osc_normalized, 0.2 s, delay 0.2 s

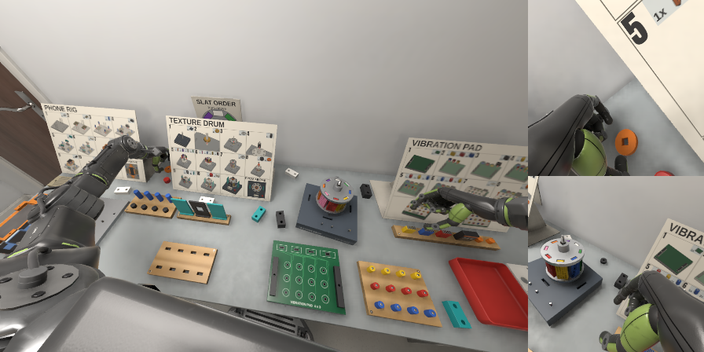R 437 -343 174, -10 36 -93, 96 28 0, 28, tips 15 17 124, 15 77 125, 6 43 74, -10 40 66, -21 39 59. L 545 602 27, 0 0 -100, -100 -8 0, 31, tips 15 -15 107, 16 -78 108, 6 -44 74, -10 -40 66, -21 -39 59. Base. Camera 98 20 610, 64 16 -75, 25 -97 0

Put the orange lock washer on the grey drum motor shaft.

[0.000, 0.000, 0.000, 0.000, 0.000, 0.000, 0.42, 0.000, 0.000, 0.000, 0.000, 0.000, 0.000, 0.000, 0.000, 0.000, 0.000, 0.000, 0.000, 0.000, 0.000, 0.000, 0.000, 0.002, -0.050, 0.000, 0.000, 0.000, 0.36, 0.000, 0.000, 0.000, 0.000, 0.000, 0.000, 0.000, 0.000, 0.000, 0.000, 0.000, 0.000, 0.000, 0.000, 0.000, 0.000, 0.000, 0.000]
